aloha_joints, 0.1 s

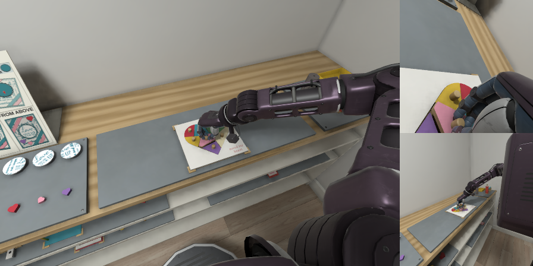R joints 97 67 -122 119 62 -29 24, 448 -188 45, 4 2 -100, 75 66 4, 4, tips 13 31 104, 20 49 105, 5 45 105, -9 35 48, -19 34 44. Torso joints 636. Base. Head -22 52. Camera 120 -31 530, 57 -23 -79, -37 -93 0
[1.698, 1.170, -2.134, 2.081, 1.090, -0.504, 0.417, 0.05, 0.013, 0.031, 0.104, 0.020, 0.049, 0.105, 0.005, 0.045, 0.105, -0.009, 0.035, 0.048, -0.019, 0.034, 0.044, 0.636, 0.000, 0.000, 0.000, -0.383, 0.908]

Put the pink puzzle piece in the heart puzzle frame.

[1.683, 1.174, -2.123, 2.088, 1.048, -0.509, 0.456, 0.00, 0.014, 0.038, 0.102, 0.019, 0.044, 0.103, 0.005, 0.044, 0.104, -0.009, 0.035, 0.048, -0.018, 0.034, 0.044, 0.636, 0.000, 0.000, 0.000, -0.382, 0.908]
